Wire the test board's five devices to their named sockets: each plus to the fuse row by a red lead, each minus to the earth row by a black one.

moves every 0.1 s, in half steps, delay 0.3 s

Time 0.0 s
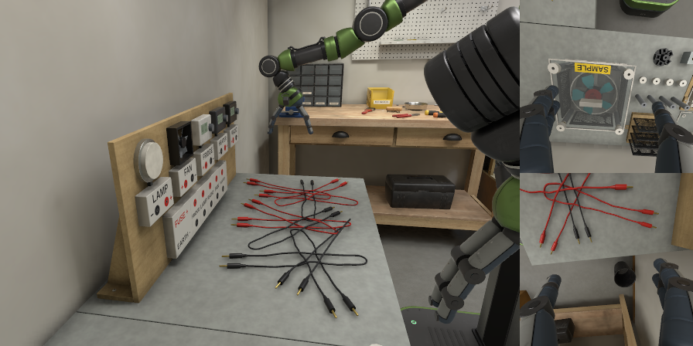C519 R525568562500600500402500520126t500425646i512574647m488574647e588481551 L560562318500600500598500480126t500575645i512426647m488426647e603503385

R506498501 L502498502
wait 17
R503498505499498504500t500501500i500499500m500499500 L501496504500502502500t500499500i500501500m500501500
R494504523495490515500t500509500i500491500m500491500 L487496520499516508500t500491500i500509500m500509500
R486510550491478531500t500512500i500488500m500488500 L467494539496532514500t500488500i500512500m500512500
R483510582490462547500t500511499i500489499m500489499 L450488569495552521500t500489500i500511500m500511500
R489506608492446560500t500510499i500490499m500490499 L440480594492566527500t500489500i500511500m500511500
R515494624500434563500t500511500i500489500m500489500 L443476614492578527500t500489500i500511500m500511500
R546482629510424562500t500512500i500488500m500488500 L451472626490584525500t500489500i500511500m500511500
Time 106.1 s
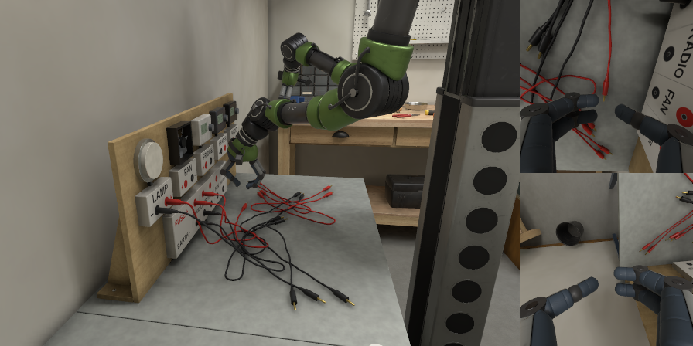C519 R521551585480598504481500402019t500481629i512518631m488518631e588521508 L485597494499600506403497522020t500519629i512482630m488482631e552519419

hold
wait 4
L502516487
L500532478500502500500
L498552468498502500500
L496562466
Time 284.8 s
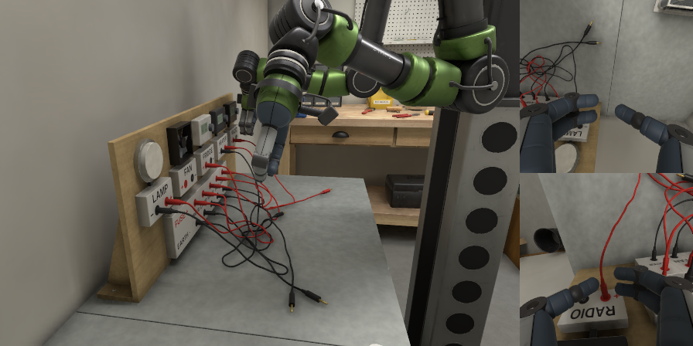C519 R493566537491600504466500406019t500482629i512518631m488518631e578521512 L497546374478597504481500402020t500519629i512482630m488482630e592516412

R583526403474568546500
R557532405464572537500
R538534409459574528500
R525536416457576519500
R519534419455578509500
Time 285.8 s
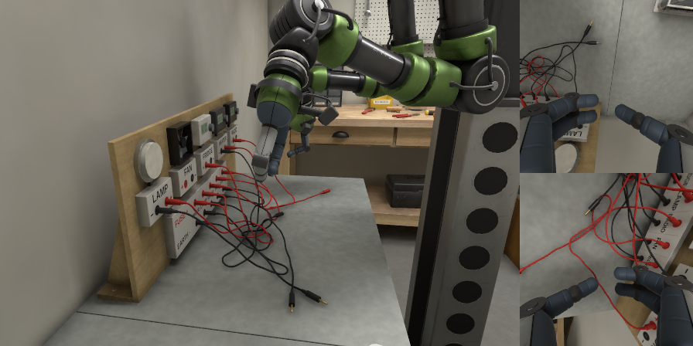C519 R516577502458591500410459488019t500481629i512518631m488518631e607518516 L497546374478597504481500402020t500519629i512482630m488482630e592516412

R485560413481574453500
R475568413489566445500
R468572419497558443500
R468566427499550453500
R474554440500544467500
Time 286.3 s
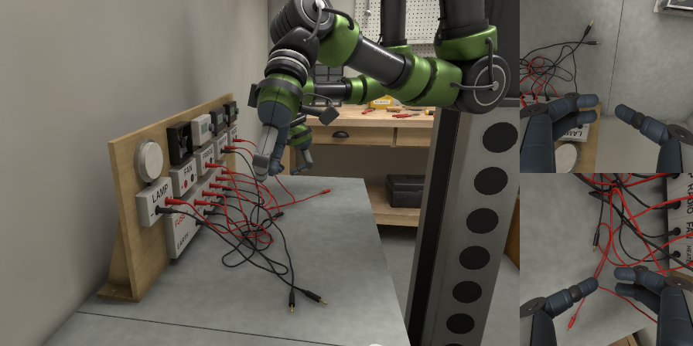C519 R515588485483599501411484542019t500481629i512518631m488518631e592521514 L497546374478597504481500402020t500519629i512482630m488482630e592516412

R487536462499530484500
R494518481
hold
hold
hold
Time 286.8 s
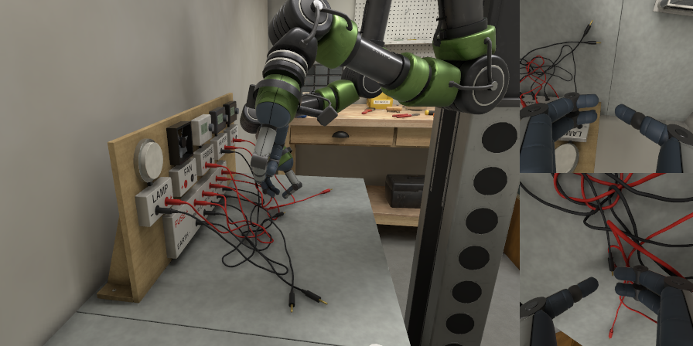C519 R511598474507600503424503565019t500481629i512518631m488518631e574520509 L497546373478598504481500402020t500519629i512482630m488482630e592516412

R500498500500500500500
hold
hold
R503514504500498500500
R502528508
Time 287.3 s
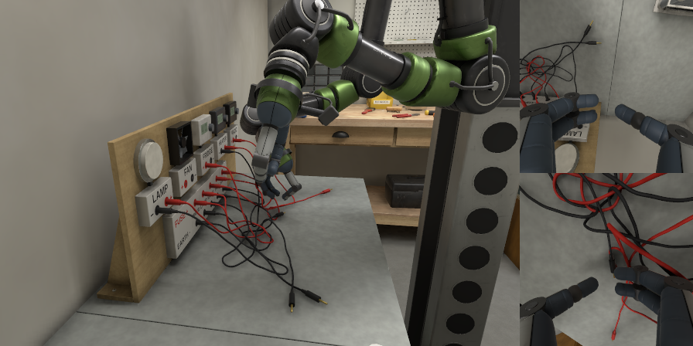C519 R511598474507600503424503565019t500481629i512518631m488518631e573520509 L497546373478597504481500402020t500519629i512482630m488482630e592516412

R500546510498494500500
R500554512498494502500
R500556510498492502500
R500550508
R501540504
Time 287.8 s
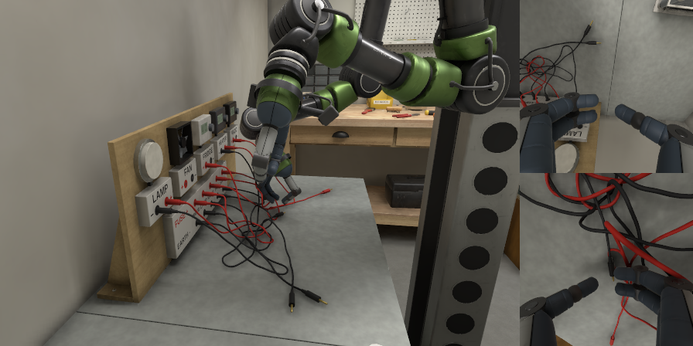C519 R510604475506600502423504564019t500481629i512518631m488518631e571520508 L497546373478597504481500402020t500519629i512482630m488482630e592516412

R502532502
R509520494500502500500
R514510487500506500500
R519504480500510500500
R520502478500514500500
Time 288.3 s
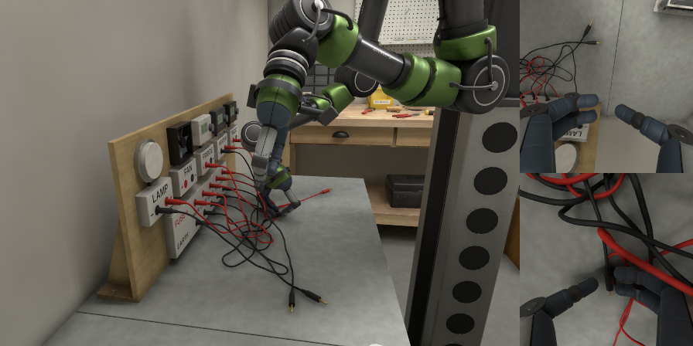C519 R510613476506600502422503562019t500481629i512518631m488518631e568520507 L497546373478597504481500402020t500519629i512482630m488482630e592516412

R520502476500516500500
R520502476500518500500
R517504474500520500500
R516504477498520500500
R513502483498514500500
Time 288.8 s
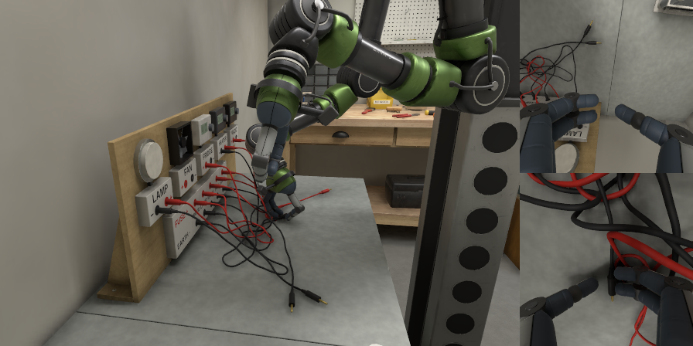C519 R514613472506600502428503569020t500481629i512518631m488518631e571520507 L497546373478597504481500402020t500519629i512482630m488482630e592516412

hold
R506500497
hold
hold
R500502508500512502500
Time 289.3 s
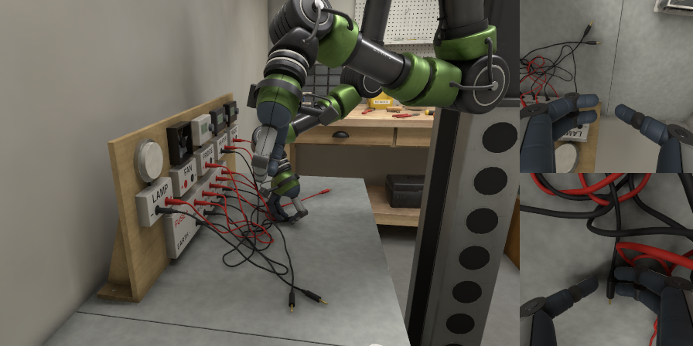C519 R516614469506600501434504575020t500481629i512518631m488518631e573520508 L497546373478597504481500402020t500519629i512482630m488482630e592516412

R497504515500520502500
R497508515500520502500i500499499
R500508508
R501508504
Ri500501501
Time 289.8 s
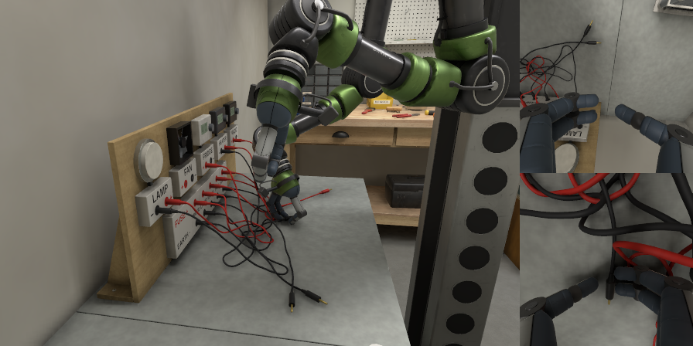C519 R515615470506600500440503580020t500481629i512518631m488518631e574521509 L497546373478597504481500402020t500519629i512482630m488482630e592516412

hold
Rt500499501
hold
Rt500499502
Rt500504501i500496501m500495500
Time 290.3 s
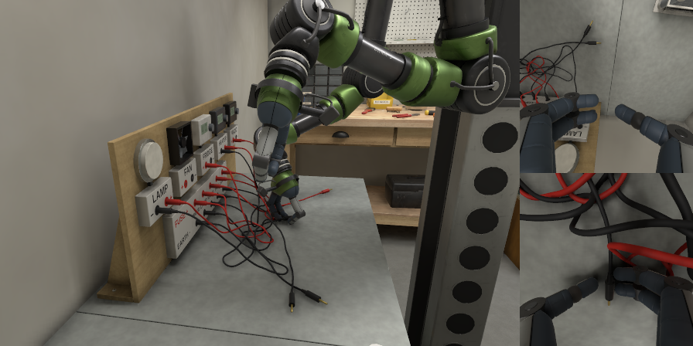C519 R515615470505600500442503581019t500481629i512517630m488518631e575521509 L497546373478597505481500402020t500519629i512482630m488482630e592516412

hold
Rt500504501m500495500
Rt500504501i500495501m500495500
Rt500504501i500495500m500495500
Rt500504501i500495500m500495500
R504508501502500498500t500499500i500495500m500500499
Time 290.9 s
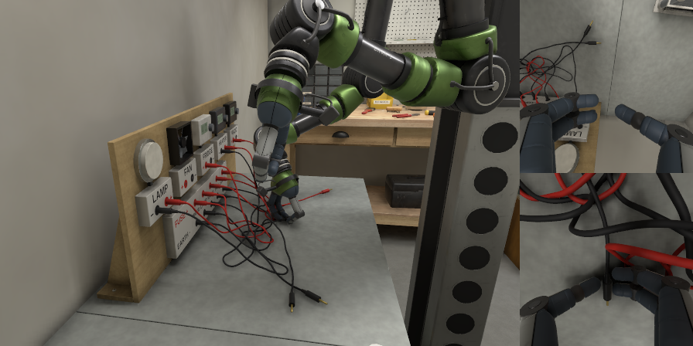C519 R515615470505600500442503581012t500485629i512515630m488513631e575521509 L497546373478597504481500402020t500519629i512482630m488482630e592516412

Rt500502499i500498499m500497498
Rt500507496i500495497m500493496
Rt500511494i500492496m500490495
Rt500511494
hold
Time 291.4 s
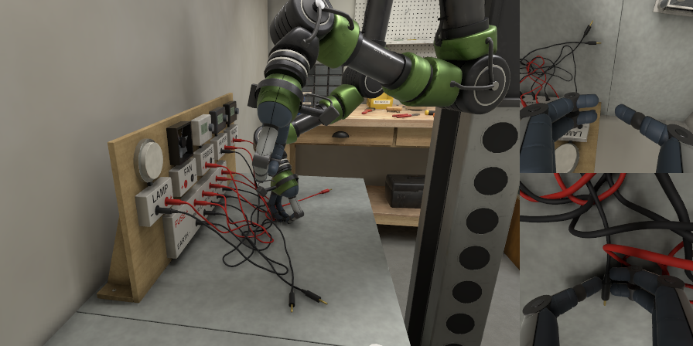C519 R515615470506600500442503582007t500487629i512512630m488511631e574521509 L497546373478597504481500402020t500519629i512482630m488482630e592516412

hold
R505492503
R509476506500496500500
R519460517502486502500
R532448530505470503500
R549448552509450506500
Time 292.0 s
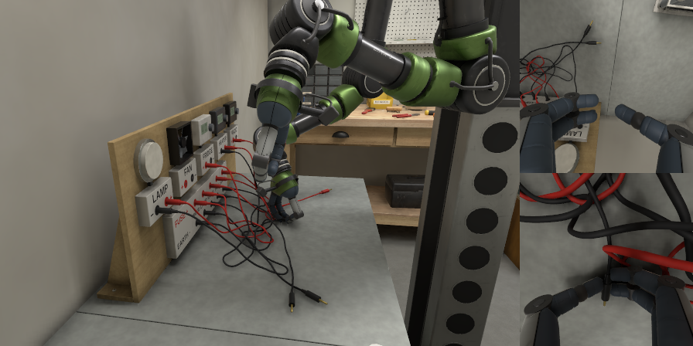C519 R515614470506600501442503581005t500489628i512511630m488510631e575521509 L497546373478597504481500402020t500519629i512482630m488482630e592516412

R563454573512434510500
R562460592512424512500
R557462603513420514500
R544460612512420518500
R534460616510420522500
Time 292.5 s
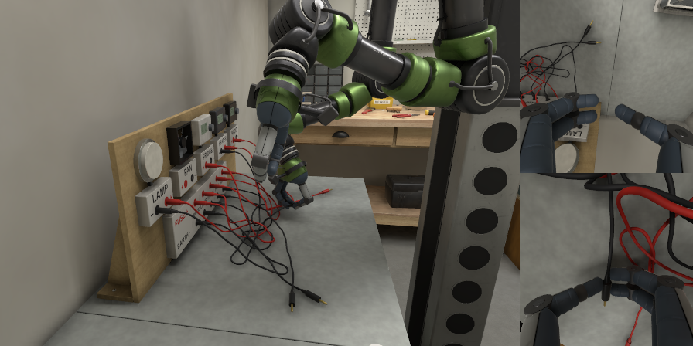C519 R523605479500600506421496562005t500489628i512511630m488510631e588521513 L497546373478597505481500402020t500519629i512482630m488482630e592516412

R523460618508420523500
R517458619508418521500
R507454619507418515500
R498452618506418511500
R486450617504418511500
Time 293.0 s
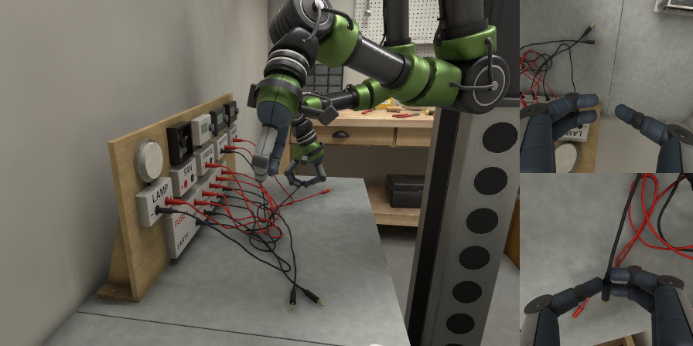C519 R530597502481598507402481510005t500489628i512511630m488510631e606518516 L497546374478597505481500402020t500519629i512482630m488482630e592516412

R480452610500422512500
R485464580500442510500
R491480547
R498492519
hold
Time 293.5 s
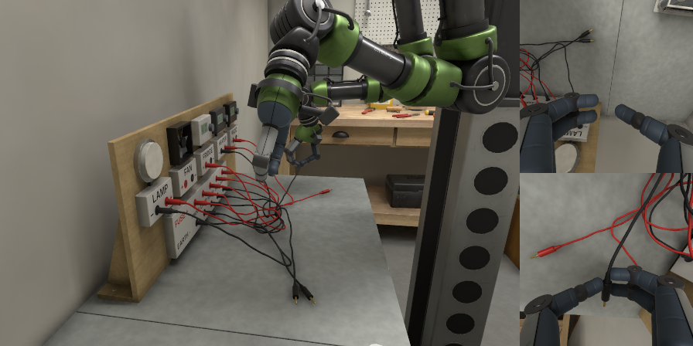C519 R528588524471596494414471458005t500489628i512511630m488510631e613517507 L497546373478597504481500402020t500519629i512482630m488482630e592516412

R500498502502500502500
hold
hold
R492492514498488502500
R481482530497474505500
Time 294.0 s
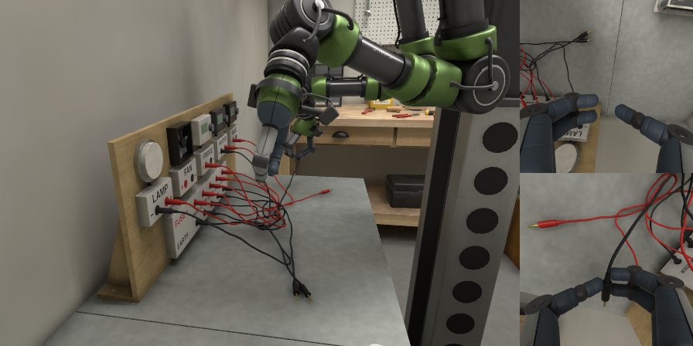C519 R527586528470595492419470449005t500489628i512511630m488510631e613516506 L497546374478597504481500402020t500519629i512482630m488482630e592516412

R469472549495458507500
R459464561494446509500
R446460569492436512500
R435456576490430512500
R425458574490424510500
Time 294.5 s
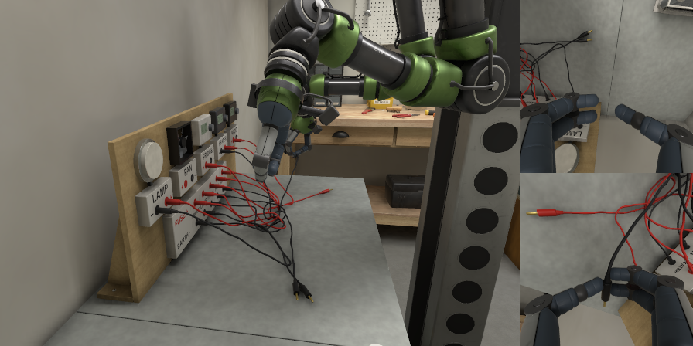C519 R524583533469594486428467439005t500489628i512511630m488510631e609517503 L497546373478597504481500402020t500519629i512482630m488482630e592516412

R418460571490424510500
R411466564487422509500
R405474557487426507500
R409484544489440504500
R418496530493460503500
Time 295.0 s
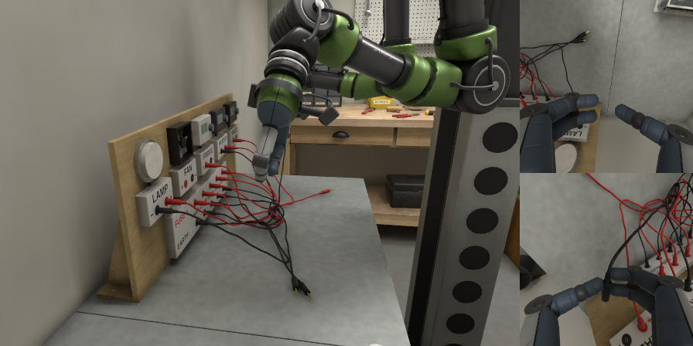C519 R509575546475590464468457415005t500489628i512511630m488510631e589521509 L497546373478597504481500402020t500519629i512482630m488482630e592516412

R436504514
R454510503
R473508499
hold
R498500498500500500500
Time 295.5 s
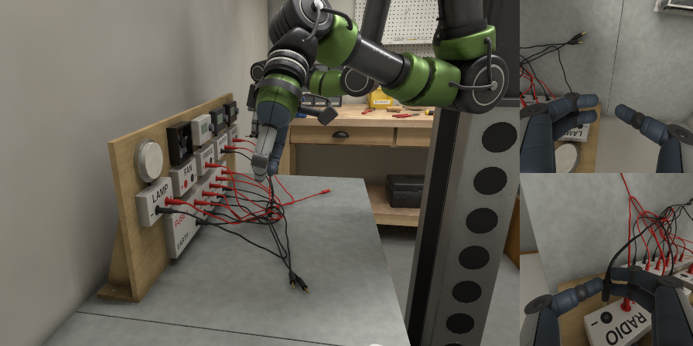C519 R493574553486586452498451413005t500489628i512511631m488510631e572520519 L497546374478598504481500402020t500519629i512482630m488482630e592516412

hold
hold
hold
hold
R502498500499500506500
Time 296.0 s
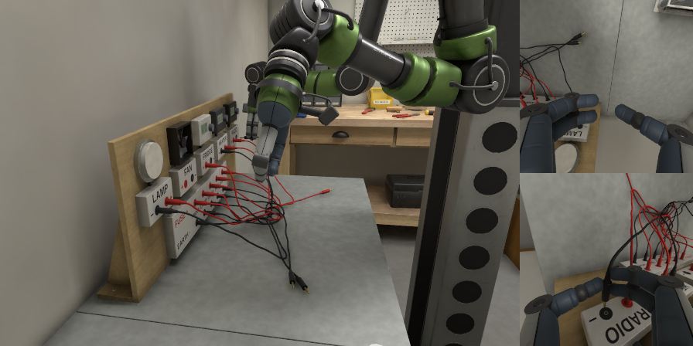C519 R490574553486586452499451413005t500489628i512511631m488510631e571520520 L497546374478597504481500402020t500519629i512482630m488482630e592516412

R500498498499504516500
R496498499498506521500
R492498500499504516500
R490498502
R488500500
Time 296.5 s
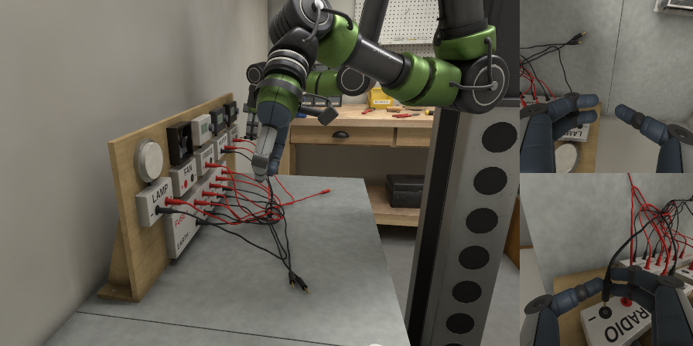C519 R490575553481585451500450413005t500489628i512511631m488510631e573520519 L497546374478597504481500402020t500519629i512482630m488482630e592516412

R488502500
R489504498
R491504498
R494502499
R496500499
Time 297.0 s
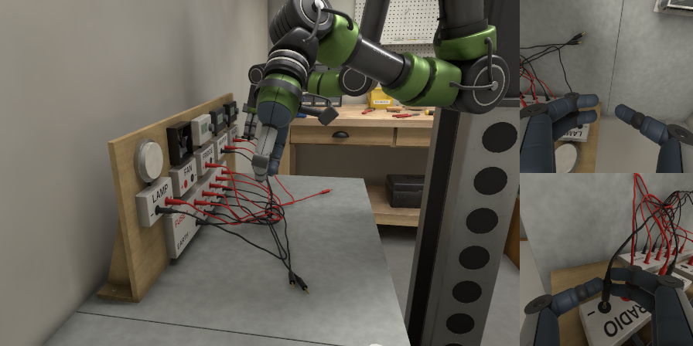C519 R487575553477584451502450413005t500489628i512511631m488510631e573520519 L497546374478598504481500402020t500519629i512482630m488482630e592516412

R494498501
R492498502
R490498502
R492498502
hold
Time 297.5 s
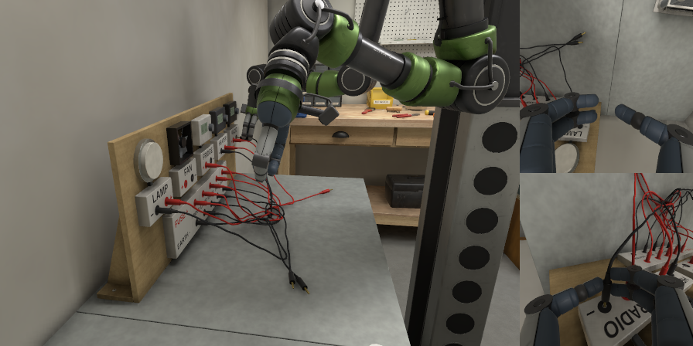C519 R485575553477584451502450413005t500489628i512511631m488510631e572520520 L497546374478597504481500402020t500519629i512482630m488482630e592516412

hold
hold
Rt500511493i500490494m500489494
R498498500t500515489i500487492m500486491
R494498501t500516489i500486492m500485491
R490498502
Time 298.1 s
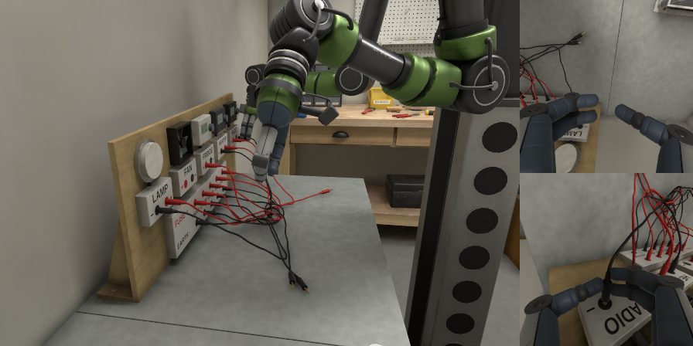C519 R484575553477584451502450413005t500489628i512511631m488510631e571520520 L497546374478597504481500402020t500519629i512482630m488482630e592516412

R486498503
R484496503
R482496503
R480496504
R478498504
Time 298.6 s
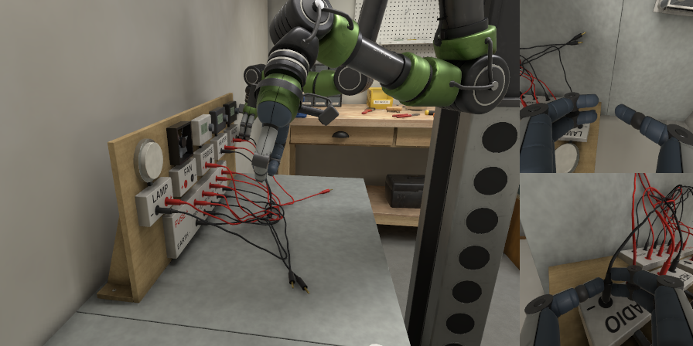C519 R483575554477584451502450413004t500490627i512511630m488510631e569520521 L497546374478597504481500402020t500519629i512482630m488482630e592516412

R478498504
R478496504
hold
hold
hold
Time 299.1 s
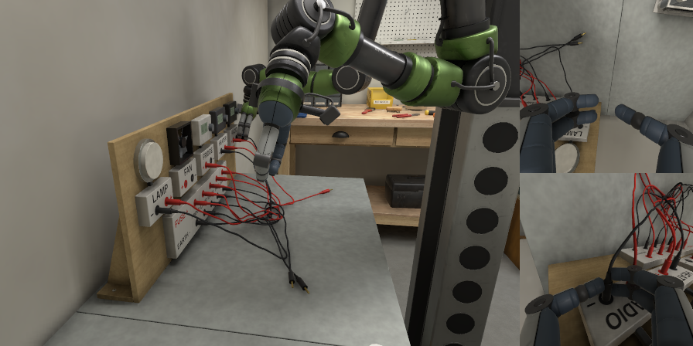C519 R482575554477584451501450413004t500490627i512511630m488511631e568519522 L498546373478597504481500402020t500519629i512482630m488482630e592516412

R488496502t500514490
R498496500t500509494i500491494m500490494
Rt500499500i500500498m500500498
R500494502t500492503i500506500m500507500
R509482506500500500500t500491503i500507500m500508500
R526468507t500492502
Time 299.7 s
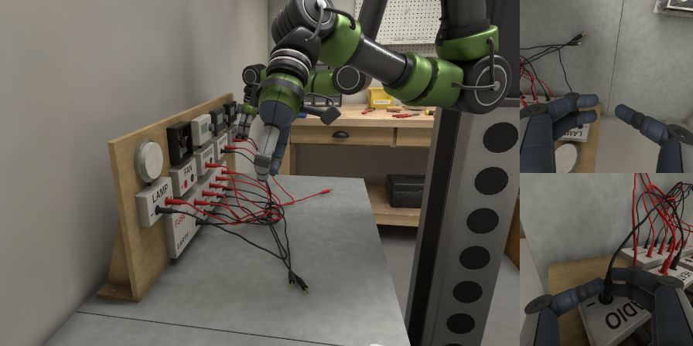C519 R482575554477584451502450413005t500489627i512512630m488511631e569519521 L498546374478597504481500402020t500519629i512482630m488482630e592516412

R554454496502492500500t500496500m500503500
R579448477506482499500t500499500i500501500
R602450448510468498500t500501500
R615458421514460497500i500499500
R617468398514454497500
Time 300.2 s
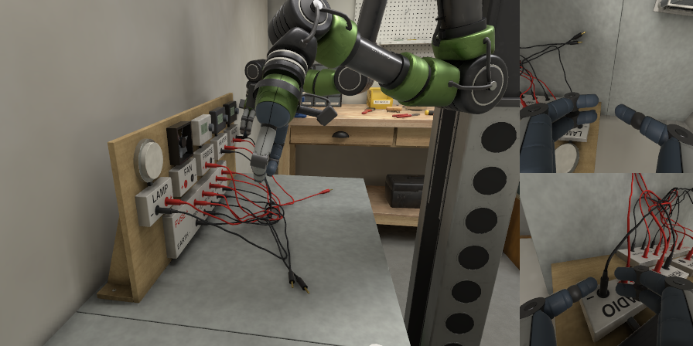C519 R488569554478585452505451413022t500480629i512519630m488518630e573520519 L497546374478598504481500402020t500519629i512482630m488482630e592516412

R612478383516452497500
R593488368514452497500
R574498355514452499500
R556506345515452501500
R545512341515452503500
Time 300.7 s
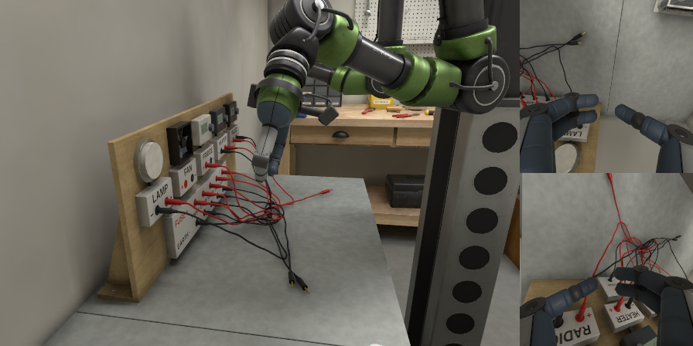C519 R510563534494590457530461413020t500481629i512518630m488518630e596520506 L497546373478597504481500402020t500519629i512482630m488482630e592516412

R538516338513452504500
R534518337513452506500
R534518337511452506500
R533518335512452508500
R531520335512452508500
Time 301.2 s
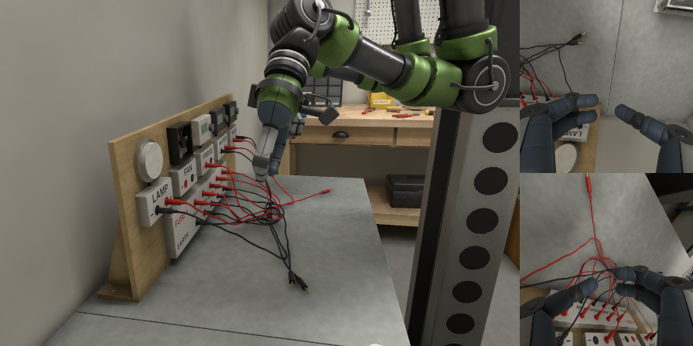C519 R520565503505594467558471424020t500481629i512518630m488518630e612517514 L497546373478597504481500402020t500519629i512482630m488482630e592516412

R529522332510452508500
R520528331510452508500
R512534331508452509500
R502542333508452511500
R496546334508452511500
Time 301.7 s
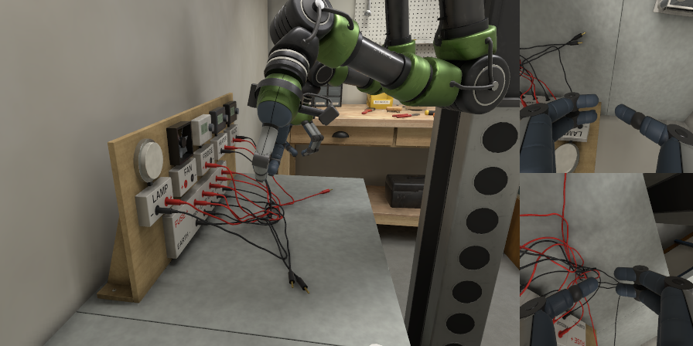C519 R526569470509597479582481446020t500481629i512518630m488518630e602518526 L497546374478597504481500402020t500519629i512482630m488482630e592516412

R493548334509452513500
R491548337507452513500
R485554340505452513500
R476562346505452513500
R465570358503454514500
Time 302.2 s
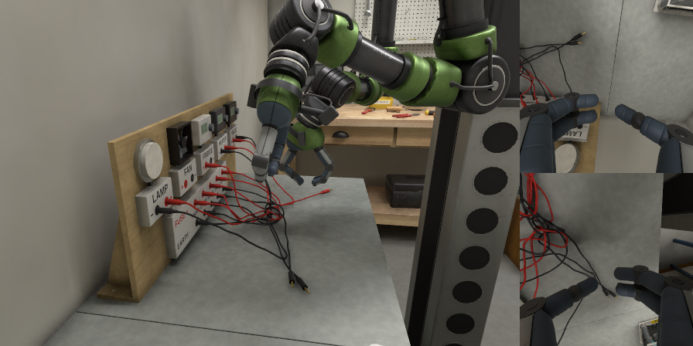C519 R525579438507599489597491476020t500481629i512518630m488518630e584521512 L497546373478597504481500402020t500519629i512482630m488482630e592516412

R456576376503456514500
R454572399501462514500
R456562421500468512500
R470540451
R483520475499490504500
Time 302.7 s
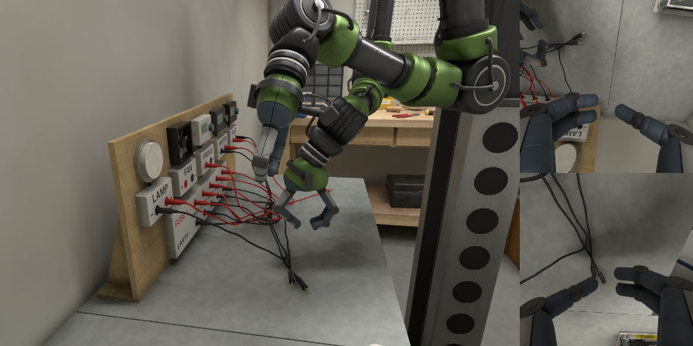C519 R519593410500600494600500507020t500481629i512518630m488518630e573518490 L497546373478597504481500402020t500519629i512482630m488482630e592516412

hold
R498500498498498500500
hold
hold
hold
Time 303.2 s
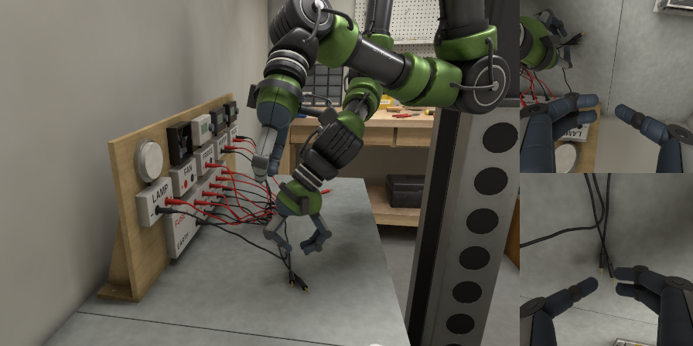C519 R515598404497600494599503516020t500481629i512518630m488518630e570516483 L497546373478597504481500402020t500519629i512482630m488482630e592516412

R507510493500498500500
R511520484500494500500
R515532475500492500500
R518540468500490500500
R519544464500488500500
R520546466500488500500
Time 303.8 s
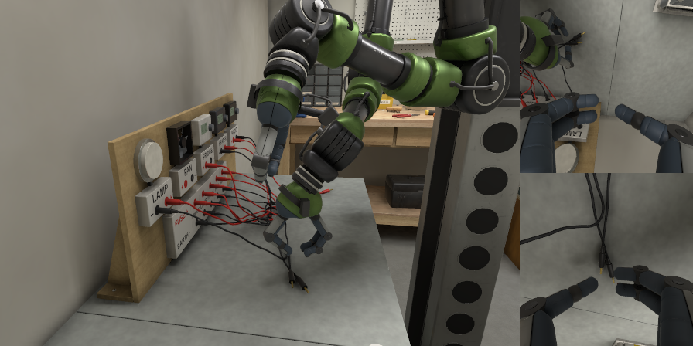C519 R515600402498600494598503518020t500481629i512518630m488518630e569515481 L497546373478597505481500402020t500519629i512482630m488482630e592516412

R517546472498488500500
R513544481498490500500
R508538490
R506530497500496500500
R512518510500496500500
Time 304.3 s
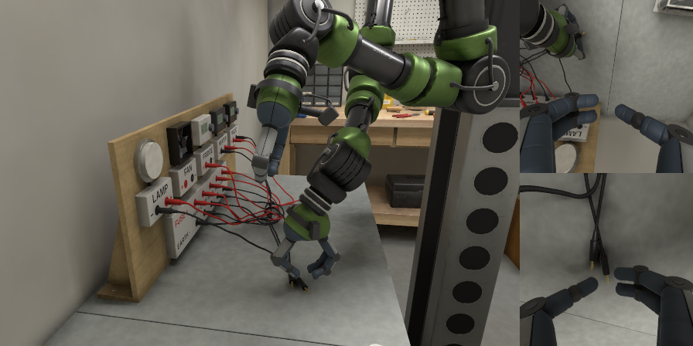C519 R519609395498600494597503526020t500481629i512518630m488518630e566510471 L497546373478597505481500402020t500519629i512482630m488482630e592516412

R521508523500492500500
R529502533500488500500
R532500537500486500500
R533498534500484500500
R533500532500484500500
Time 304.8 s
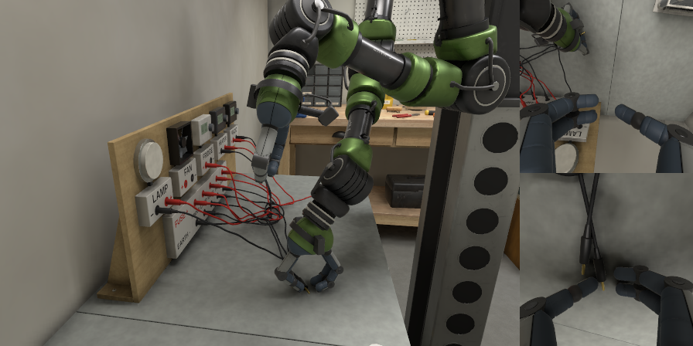C519 R521614396499600494595503530020t500481629i512518630m488518630e567510471 L497546373478597505481500402020t500519629i512482630m488482630e592516412

R535500532500482500500
R533500532500482500500
R533500532500482500500
R531498533500484500500
R521492523
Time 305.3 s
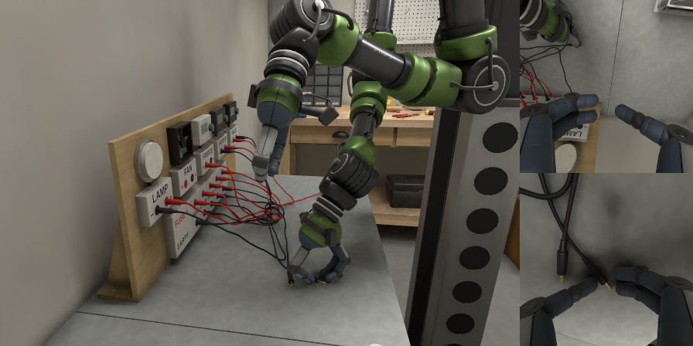C519 R527614403499600494591503540020t500481629i512518630m488518630e573516483 L497546373478597505481500402020t500519629i512482630m488482630e592516412

R506482511500498500500
R491468498498510500500
R480460494500522500500
R470462492500532500500
R460468495500538500500
